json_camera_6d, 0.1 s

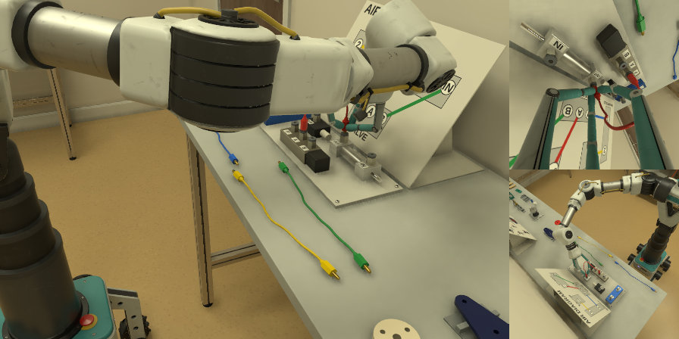R 194 -92 941, -7 40 92, -61 -74 27, 4, tips 0 -4 197, 9 9 199, -9 -1 199. Base. Camera 494, 0 -85 -52
{"arm": {"position": [0.194, -0.092, 0.941], "rotation": [-0.786, 0.543, -0.296, -0.615, -0.741, 0.271], "gripper": 0.004, "thumb": [0.000, -0.004, 0.197], "index": [0.009, 0.009, 0.199], "middle": [-0.009, -0.001, 0.199]}, "base": [0.000, 0.000, 0.000]}

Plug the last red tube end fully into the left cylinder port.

{"arm": {"position": [0.194, -0.092, 0.941], "rotation": [-0.758, 0.571, -0.314, -0.648, -0.714, 0.266], "gripper": 0.005, "thumb": [0.000, -0.005, 0.197], "index": [0.010, 0.009, 0.199], "middle": [-0.010, -0.001, 0.199]}, "base": [0.000, 0.000, 0.000]}
